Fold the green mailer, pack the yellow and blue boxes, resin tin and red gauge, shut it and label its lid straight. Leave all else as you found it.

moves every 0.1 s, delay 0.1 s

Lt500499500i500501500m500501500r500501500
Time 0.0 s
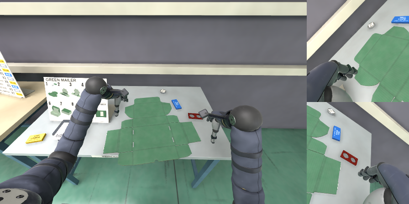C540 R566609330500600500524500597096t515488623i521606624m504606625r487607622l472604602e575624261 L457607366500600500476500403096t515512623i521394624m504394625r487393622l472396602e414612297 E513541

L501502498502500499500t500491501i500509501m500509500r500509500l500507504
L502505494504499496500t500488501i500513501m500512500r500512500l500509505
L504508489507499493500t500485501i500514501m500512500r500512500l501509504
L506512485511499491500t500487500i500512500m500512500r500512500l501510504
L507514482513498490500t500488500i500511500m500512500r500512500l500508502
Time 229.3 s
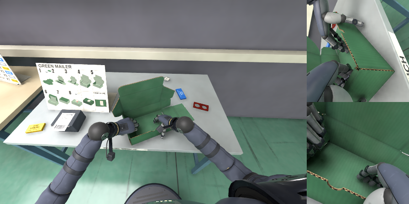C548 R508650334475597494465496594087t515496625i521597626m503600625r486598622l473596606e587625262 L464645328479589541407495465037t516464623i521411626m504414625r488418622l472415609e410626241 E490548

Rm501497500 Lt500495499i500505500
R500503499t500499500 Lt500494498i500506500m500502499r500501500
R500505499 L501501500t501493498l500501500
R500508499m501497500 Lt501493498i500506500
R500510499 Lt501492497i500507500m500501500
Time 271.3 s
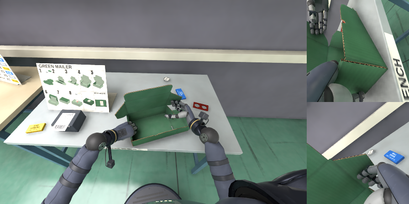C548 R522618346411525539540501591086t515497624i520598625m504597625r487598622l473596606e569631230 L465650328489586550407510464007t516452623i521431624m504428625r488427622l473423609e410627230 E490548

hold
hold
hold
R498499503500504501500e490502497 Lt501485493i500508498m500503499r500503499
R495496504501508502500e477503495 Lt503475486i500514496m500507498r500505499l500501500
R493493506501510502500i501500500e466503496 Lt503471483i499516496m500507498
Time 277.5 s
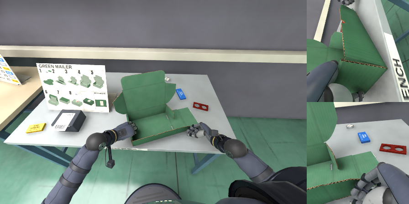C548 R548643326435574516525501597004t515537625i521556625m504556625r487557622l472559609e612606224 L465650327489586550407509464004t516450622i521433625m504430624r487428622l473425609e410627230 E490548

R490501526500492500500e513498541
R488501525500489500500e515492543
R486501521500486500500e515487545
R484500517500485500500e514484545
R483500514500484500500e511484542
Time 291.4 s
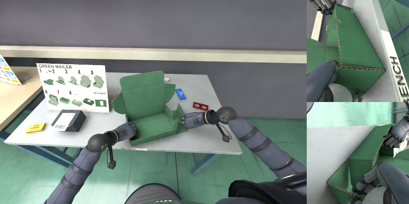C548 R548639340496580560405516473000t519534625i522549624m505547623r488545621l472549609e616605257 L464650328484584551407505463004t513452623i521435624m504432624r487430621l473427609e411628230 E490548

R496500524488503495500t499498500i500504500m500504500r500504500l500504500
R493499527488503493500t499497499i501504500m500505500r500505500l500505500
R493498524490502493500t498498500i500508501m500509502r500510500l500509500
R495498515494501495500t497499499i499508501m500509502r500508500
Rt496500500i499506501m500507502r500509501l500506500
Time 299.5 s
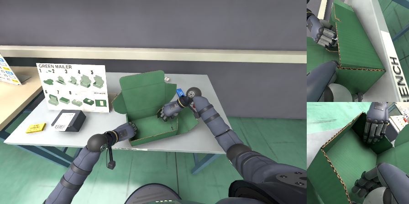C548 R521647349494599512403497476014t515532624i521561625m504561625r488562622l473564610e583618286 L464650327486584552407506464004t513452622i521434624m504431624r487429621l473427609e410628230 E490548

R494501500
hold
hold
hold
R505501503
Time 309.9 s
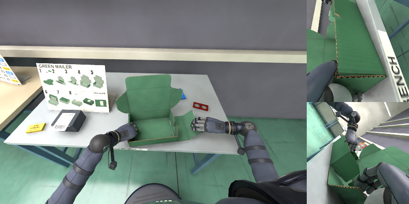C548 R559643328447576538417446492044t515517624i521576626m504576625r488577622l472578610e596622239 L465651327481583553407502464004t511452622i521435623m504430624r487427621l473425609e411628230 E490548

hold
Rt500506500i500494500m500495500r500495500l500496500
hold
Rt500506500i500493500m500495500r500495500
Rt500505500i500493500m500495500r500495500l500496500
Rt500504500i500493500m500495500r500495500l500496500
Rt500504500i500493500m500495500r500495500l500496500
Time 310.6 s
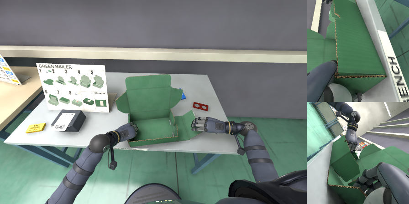C548 R559643328447576538417446492028t515525625i521567626m504569625r488569622l473573610e596622239 L465651327481583553407502465004t511452622i521435623m504430624r487427621l473425609e411628230 E490548

Rt500505500i500493500m500495500r500495500l500495500
Rt500505500i500493500m500495500r500495500l500495500
Rt500505500i500493500m500495500r500495500l500495500
Rt500505500i500493500m500494500r500495500l500494500
Rt500505500i500493499m500494500r500495500l500494500
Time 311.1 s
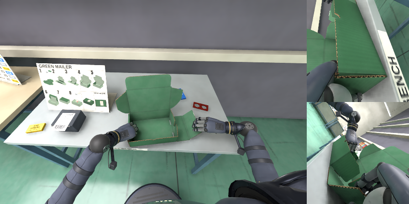C548 R559643328447576538417446492011t515532625i521556626m504561626r488562622l473565610e596622239 L465651327481583553407502465004t511452622i521435623m504430624r487427621l473425609e411628230 E490548

Rt500505500m500494500r500495500l500494500
Rt500505500m500494500r500495500l500494500
Rt500500499m500494500r500495500l500494500
Rt501511496i499492497m500498498r500491500l500491500
Rt502522491i499486495m500497497
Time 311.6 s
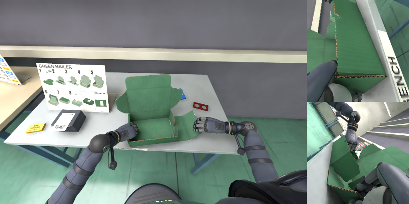C548 R559643328447576538417446492001t515536625i521552626m504552626r488553622l472555610e596622239 L465651327481583553407502464004t511452622i521435623m504430624r487427621l473425609e411628230 E490548

Rt503531486i499482492m501495496
Rt503529486i498482491r501494497
Rt503529486i499480491m501494497
R497498501500500498500r501493497
R493493501500500494500m500495498r501494497
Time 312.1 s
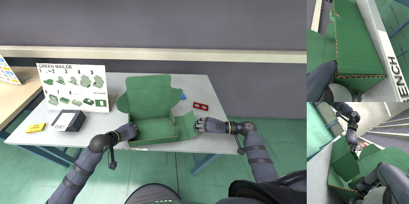C548 R559642328447576538416446491000t515539624i520551626m505551624r487549622l473549610e596622239 L465651327481583553407502465004t511452622i521435623m504430624r487427621l473425609e411628230 E490548

R489489501500500490500i499481491
R486485500501500486500
R484484500501500484500
R482484500501500483500
R481485500502500482500t504530486i498483492m500496498r502492496
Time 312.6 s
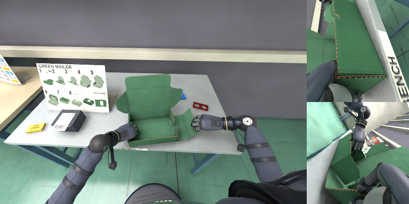C548 R553636328466586539406467490000t515538624i521550625m505551624r487550623l473549610e602619241 L465651327481583553407502464004t511452622i520435623m504430624r487427621l473425609e411628230 E490548

R481486500502500482500
R481488499502500483500
R480489500502500483500
R479490500501500483500 L498511500
R479491499501500484500e495500534
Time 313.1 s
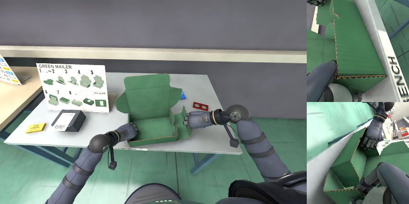C548 R545629327497590543401502489000t515538624i521549625m504551624r486551623l473549610e607614254 L465650327482583553407502465004t511452622i520435623m504430624r487427621l473426609e411628230 E490548

R478493499501500485500m500496498r503490495
R478495500501500485500
R478497500502500485500
R478498499502500485500
R483498500501501488500
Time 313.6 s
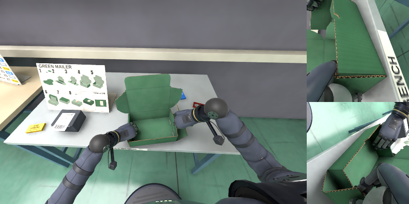C548 R535625326524585546406532489000t515538624i521549625m504551624r488552623l473549610e599615274 L465650327481583553407502464004t511452622i520435623m504430624r487427621l473426609e411628230 E490548

R491499501
hold
hold
hold
Rm500497499r501490494
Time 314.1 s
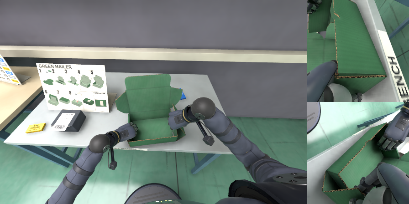C548 R532624326531583547409539490000t515538624i521550625m504551624r488552623l473549610e596616277 L465650327481583553407502464004t511452622i520435623m504430624r487427621l473426609e411628230 E490548

R493501501500500497500
R485501500500500491500e486496523
R480502500501500488500e483491533
R479503500502500488500e481491532
R480503500501500489500e479492529
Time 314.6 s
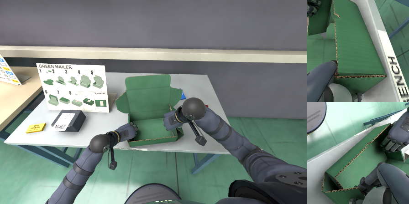C548 R526625325541578548415551490000t515538624i521549625m504552625r487552623l473549610e589613289 L465650327481582553407502464004t511452622i520435623m504430624r487427621l473425609e411628230 E490548

R481503500501500491500e480490526
R484504500501500493500e484491520
R487504500501500494500e487494514
R492503501e491496509
R496502501500501499500e497499503
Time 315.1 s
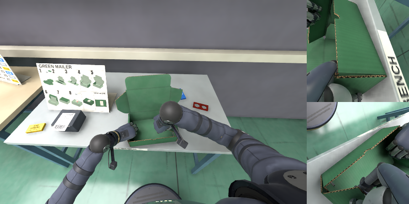C548 R519626324553569549424565491000t515538624i521549625m504552625r487552623l473549610e580609299 L465650327481582553407502464004t511452622i520435623m504430624r487427621l473425609e411628230 E490548

hold
Rt506529486r502489494
R499502502500500501500
hold
hold
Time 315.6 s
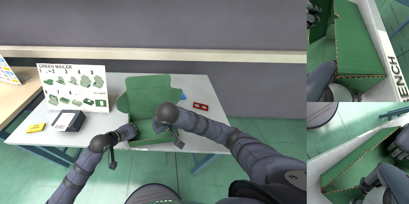C548 R518626324553569549424565491000t515538624i521549625m504552625r487553623l473549610e580609299 L465651327481583553407502464004t511452622i520435623m504430624r487427621l473425609e411628230 E490548

R500501502
R502498502500500502500t503515495i499492497m500499500r501494497
R505494502499500506500t500499500i500499500m500499500r500499500e514494499
R509488503499501511500t500498500i500501500m500501500r500502500l500502500e523491496
R514482504498501514500t500498500i500506501m500503500r500503500l500503500
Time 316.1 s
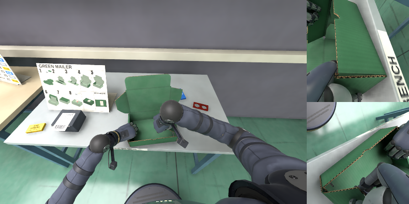C548 R521623325547574548419558491001t515535624i521551626m504552625r487553623l473550610e586607299 L465650327481583553407502464004t511452622i520434623m504430624r487427621l473426609e411628230 E490548

R517481505498500516500t500498500i500507501m500505500r500504500l500504500
R519483507498500517500t500494500i500511500m500509500r500510500l499511500
R520485507498500517500t500486499i500515499m500512499r500515500l500519500
R520485507498500517500t500480500i500518499m500521500r500517499l500522500
R521487508498501517500t500479500i500521500r500518499l500523500
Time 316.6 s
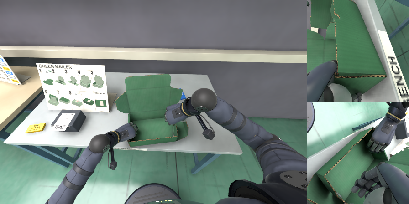C548 R530614327522586545405529489032t515522624i521569625m504568625r487570622l472570610e606601287 L465651327481583553407502464004t511452622i520435623m504430624r487427621l473426609e411628230 E490548

R522491508498501516500t500487500i500516500m500516500l500514500
R524494509498500516500m500509500r500510500l501508499
R525496509499500517500r500505500l500504499e528487458
R525498509499500517500
R525499509499500516500
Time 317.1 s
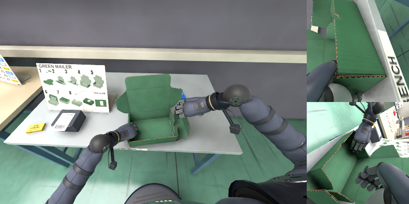C548 R542610330493590543401497489061t515509624i521585626m504584625r487585622l473587609e622594265 L465650327481583553407502464004t511452622i520435623m504430624r487427621l473426609e411628230 E490548

R526499510499501516500
R526501510498501517500
R526506509498501517500
R525511508499501516500
R525514507499500516500
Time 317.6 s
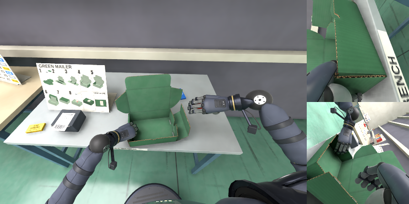C548 R555611334465584542407466491061t515509624i521585626m504584625r487585622l472587609e619602250 L465650327481583553407502464004t511452622i520435623m504430624r487427621l473426609e411628230 E490548

R525515507498500516500
R521514507498501514500
R516511506499501511500
R510507504500500506500
R504503503500500502500
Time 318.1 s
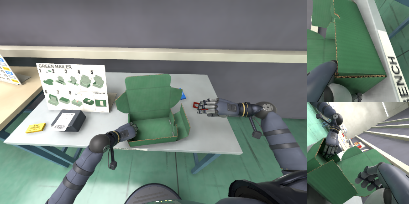C548 R565617337446574541417444492061t515509624i521585626m504584625r487585622l472587609e613609247 L465650327481583553407502464004t511452622i520435623m504430624r487427621l473426609e411628230 E490548

R500501502
hold
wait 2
R497505501499500501500
R494509502499500503500
R491514502499500505500
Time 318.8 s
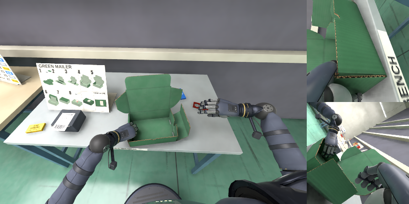C548 R564619337445573541419442492061t515509624i521585626m504584625r487585622l472587609e612611247 L465650327481583553407502464004t511452622i520435623m504430624r487427621l473426609e411628230 E490548

R490518502499500506500
R489521501499500507500
R488521501499500507500
R488520501499500507500
R489519502499500506500e489508500
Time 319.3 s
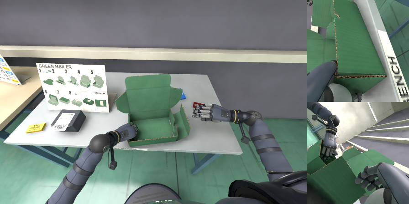C548 R559628337437566540426433493061t515509624i521585626m504584625r487585622l472587609e604617246 L465650327481583553407502464004t511452622i520435623m504430624r487427621l473426609e411628230 E490548

R491516501499499505500
R493512501500500504500
R491508500500500504500
R487504500499500504500
R484500500499500506500
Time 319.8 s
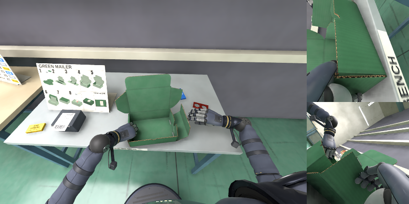C548 R554634337430560539432427493061t515509624i521585626m504584625r487585622l472587609e599621246 L465651327481583553407502464004t511452622i520435623m504430624r487427621l473426609e411628230 E490548

R482497499499500508500
R479497499499500509500
R476497499499500509500
R475498498499500508500
R475500498499500507500i499500500
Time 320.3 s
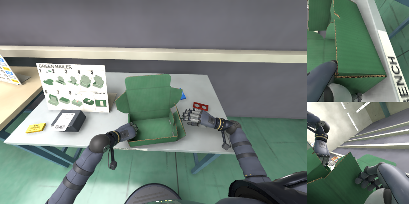C548 R542632336422550538445417494061t515509624i521585625m504584625r487585622l472587609e590626245 L465651327481583553407502464004t511452622i520435623m504430624r487427621l473426609e411628230 E490548

R475503498499500505500
R476504499
R479504499500500498500e496502497
R482503499500500494500
R485503499501500489500i501499500
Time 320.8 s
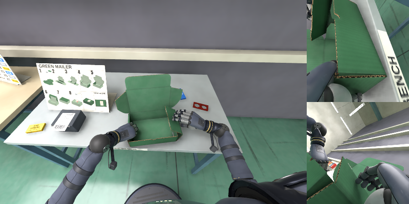C548 R530633334420547538447415495061t515508624i520585625m504584625r487585622l472587609e586628243 L465650327481583553407502464004t511452622i520435623m504430624r487427621l473425609e411628230 E490548

R488503500502500486500t501501500i501499500
R492504500502500487500
R495505501501500490500
R497507501500500492500
R498507501500500494500t501501501
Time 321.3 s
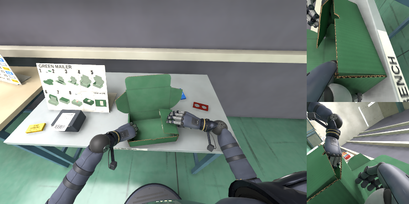C548 R526636334433563539429430493061t515509624i521585625m504584625r487585622l472587609e590626244 L465650327481583553407502464004t511452622i520435623m504430624r487427621l473426609e411628230 E490548

R498505501500500496500
hold
R499501501500500500500
Rt501499500r500498500l500497500
R499501501500500499500t500504500i500497500m500498500r500494500l500494500
R498502500500499493500t500506500i500496500
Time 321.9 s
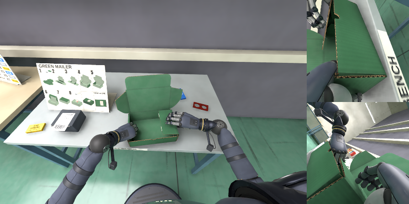C548 R526637334435565539427432493061t515509625i521585625m504584625r487584622l472585609e591625244 L465650327481583553407502464004t511452622i520435623m504430624r487427621l473425609e411628230 E490548

R497503499500499487500
R496504499500499487500t501506499i500496500m500498500r500498500l500499500
R496505500501499490500i500495500m500497500r500498500l500498500
R497505500501499491500t502505500i500494500m500496500r500497500l500497500
R497505500501500492500t502505500i500493500m500496500r500496500l500496500
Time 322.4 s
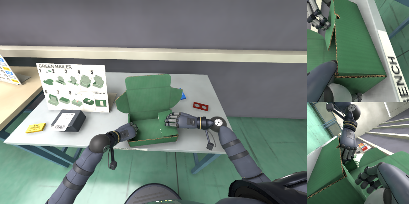C548 R525639333448576539415447491052t514514624i520582625m504581625r487578622l473580609e597622247 L465650327481583553407502464004t511452622i520435623m504430624r487427621l473425609e411628230 E490548

R498505501501500492500t502506500r500496500l500496500
R498505501500500492500t502506499i501494499m500497499r500497500l500497500
R499504501500500494500t502506499r500497500l500497500
Rt502503500m500498500
Rt502501500i500497500
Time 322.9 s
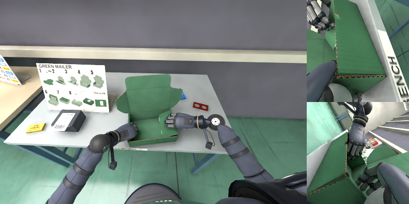C548 R525640333459582541409459490044t514518624i521578625m504576625r487572622l473574609e599621249 L465650327481583553407502464004t511452622i520435623m504430624r487427621l473425609e411628230 E490548

Rt502500500i500498500m500500501
R499503501t502501500i500497500
R499504501500500497500t502505500i500495500m500499500
R499505501500500493500t501505500
R499506501500499491500t501506500i501494500m500498500r500498500l500498500
R499506500500499491500t501506500i501494500m500498500
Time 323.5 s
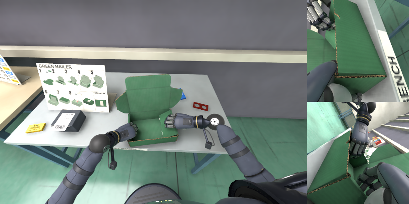C548 R525641333464584541407465490041t515519624i520576625m504575625r487572622l473574609e600620251 L465650327481583553407502464004t511452622i520435623m504430624r487427621l473425609e411628230 E490548

R500506500501500492500i501494499m500497499r500497500l500497500
R500506501501500493500t501506499m500497499r500497500l500497500
R500505501500500494500t501506499i500494499m500497500l500497500
R501504501500500494500t501507499r500498500
R500504501t501507499i500494500m500498500
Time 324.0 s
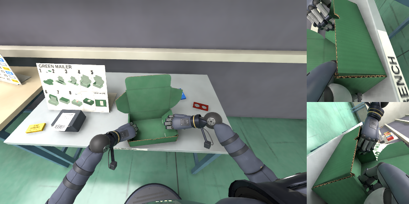C548 R526643333476587542403479490031t514524624i521571625m504570625r487567622l473569609e601619253 L465650327481583553407502464004t511452622i520435623m504430624r487427621l473425609e411628230 E490548

Rt502508499i500493500m500497500r500498500l500498500
Rt502509498i500493499m500497499r500498500
Rm500497500r500497500l500497500
Rt502506499i500496499
R499502501t502503500i500498500m500500501
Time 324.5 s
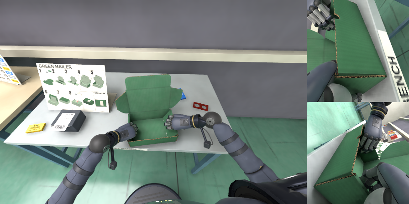C548 R526643333477588543403480490026t514527623i521568625m504567625r487564622l473566609e601619253 L465650327481583553407502464004t511452622i520435623m504430624r487427621l473425609e411628230 E490548

Rt502501500
R499502501500500499500t502503500
R499504501500500496500t502510498i500494499m500498499
R499505501500499494500t502517495i500490497m500496498
R500505501500499494500t503517495
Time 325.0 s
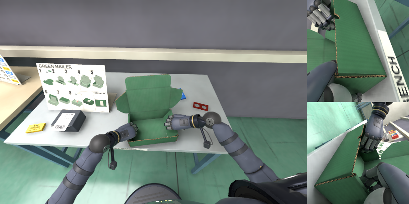C548 R526644333481588543402484490024t514528623i521566625m504566625r487564622l473566609e601619255 L465650327481583553407502464004t511452622i520435623m504430624r487427621l473425609e411628230 E490548

R499505501500500494500t503516496i500491498m500496499r500498500l500498500
R499505500500500494500
R499506500500500493500
R500507501500500492500t503514497i500491498m500497500r500498500l500498500
R500507501500499492500t503514496m500496499
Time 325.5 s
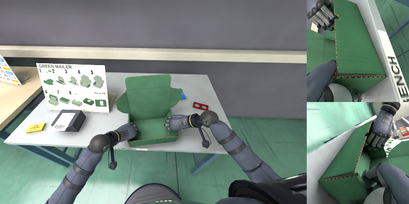C548 R527645333491589545401496489017t514531623i521564624m504563624r487562622l473564609e601618258 L465651327481583553407502464004t511452622i520435623m504430624r487427621l473425609e411628230 E490548

R501508501500499493500
R502509502499500493500
R503509501499500494500
R503509501499500495500
hold
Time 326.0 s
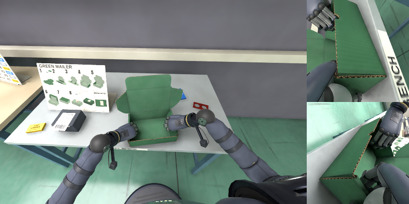C548 R527644333500589546401506489017t515531623i521564625m503562624r487560622l473562609e601618261 L465651328481583553407502464004t511451622i520435623m504430624r487427621l473425609e412628230 E490548

hold
hold
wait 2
R504507502498500501500t502518494i500488497m501496499
R504505502498500503500t503524491i500485495m501494498
R503503501498501504500t503524491i500484495
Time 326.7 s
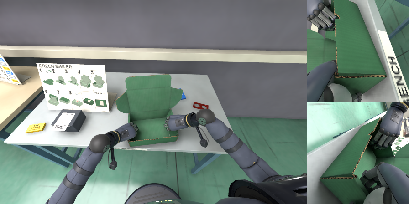C548 R528644333498589545401503488016t515532623i521564625m504563624r487561622l473562609e601618260 L465650327481583553407502464004t511452622i520435623m504430624r487427621l473425609e412628230 E490548

R502502501499501505500r500496498
R502502501499500503500m500493497
Rr501495498
hold
hold
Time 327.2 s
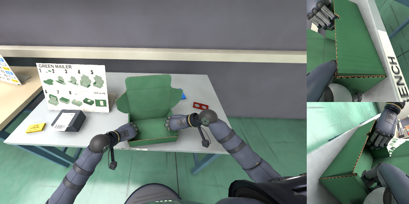C548 R528644333494590544401498489015t515533623i521564625m504562624r488560621l473562609e602618258 L465650327481583553407502464004t511452622i520435623m504430624r487427621l473425609e412628230 E490548

hold
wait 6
R502502501499500504500t502520493i499486495r500496499
R503502501499499508500t502518493
R503501501499500509500t502517494i499487496
R503501502498500509500t502516495i499488496
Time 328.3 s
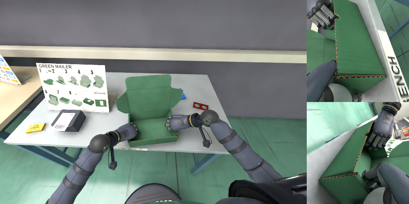C548 R528644333487589543401491488014t515534623i521563625m504562624r487561622l473562609e603617256 L465650327481583553407502464004t511452622i520435623m504430624r487427621l473425609e412628230 E490548

R503501502498500509500t503514495
R503500502499501509500i500489497
R503500502499501509500t503515495i500487496m501492497r501494498l500497500
R504500502499501508500
Rt503515496i499489496r501493497l500498500
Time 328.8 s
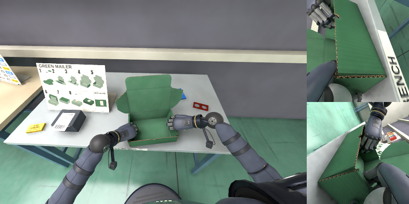C548 R528644333473587541404475489013t514534623i521562625m504562624r488562623l473562609e604617252 L465650327481583553407502464004t511451622i520435623m504430624r487427621l473425609e412628230 E490548

hold
hold
Rt504514496m500492497l500496499
hold
hold
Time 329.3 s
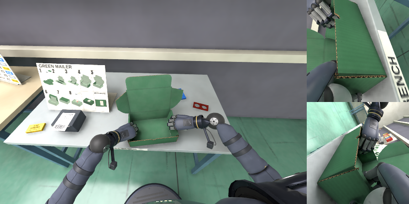C548 R529644333471587541404474489013t514534623i521561625m505562625r488562622l473563610e604617252 L465650327481583553407502464004t511451622i520435623m504430624r487427621l473425609e412628230 E490548

Rr500493497
hold
hold
hold
R503500503500501503500t505523491i499485495m500489495r501492497l501496499
R504500503500502505500t506526489i499484494m500488494
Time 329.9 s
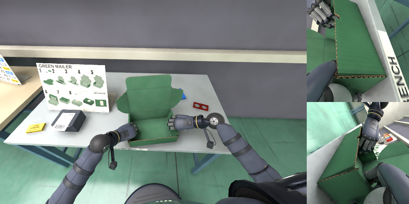C548 R529644333471586541404473488012t514534623i521561625m504561624r488562622l473563610e604617252 L465650327481583553407502464004t511451622i520435623m504430624r487427621l473425609e412628230 E490548

R504500503499502506500t506527489i500483494m500487494r501491496
R504499503499502506500
R505499503500501505500
R504500503500501505500t505526489i499490496m501490496
Ri498490496
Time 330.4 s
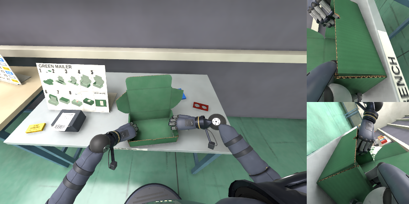C548 R529644333464584540407466488005t515537623i522555624m504558623r488561621l474565610e603618250 L465650327482583553406502465004t511451622i520435623m504430624r487427621l473425609e412628230 E490548

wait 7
Rt506525489m500489494l499492498
hold
hold
hold
hold
R501500503501502496500t505522491i500491496r500493497
R500501502502502490500t505520493i500492497m501490495
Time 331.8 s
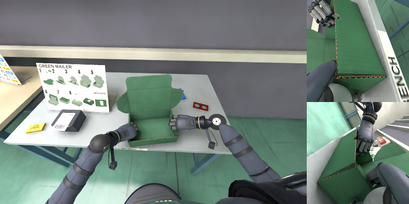C548 R529644333467585540406469488005t515537623i521556624m504558624r488561621l473565609e604617251 L465650327482583553407502465004t511451622i520435623m504430624r487427621l473425609e412628230 E490548

R499503502502502488500t505519493i500493497
R499504502501502488500t504518493r501495498
R499505501501501488500i499494498m500491496
R498506501501501487500t503517494
R498507502501501487500t503516494m500492496r500497499l500498500
